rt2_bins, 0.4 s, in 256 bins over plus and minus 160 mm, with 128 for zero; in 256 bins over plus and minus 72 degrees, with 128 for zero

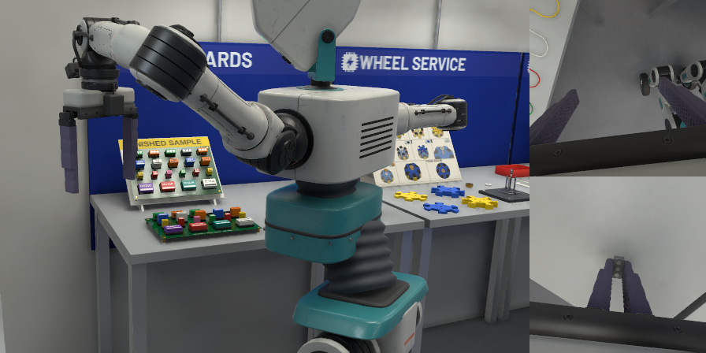R 230 -572 47, 0 0 -100, -2 -100 0, 15. L 309 391 270, 0 0 -100, 0 -100 0, 128. Base. Camera -524 1145 529, 52 -82 -22, -84 -54 3

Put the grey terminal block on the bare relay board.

0 159 162 152 128 128 141 255 128 128 128 128 128 128 0 128 128 128
